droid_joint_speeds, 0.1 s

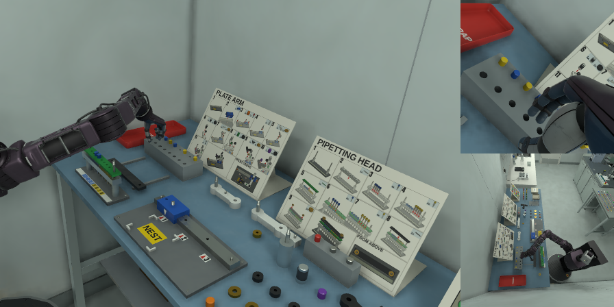R joints 123 42 -123 87 85 -60 57, 606 -220 118, -1 0 -100, 98 -17 -1, 26, tips 12 20 105, 20 58 106, 5 58 106, -8 33 55, -18 33 50. Torso joints 532. Base. Camera -433 -1224 800, 75 48 -45, 56 -82 7

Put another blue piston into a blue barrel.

[-0.58, -0.42, 0.31, -1.43, 0.43, 0.20, -1.10, 0.68, 0.000, 0.000, 0.000, 0.000, 0.000, 0.000, 0.000, 0.000, 0.000, 0.000, 0.000, 0.000, 0.000, 0.000, 0.000, 0.000, 0.000, 0.000, 0.00]
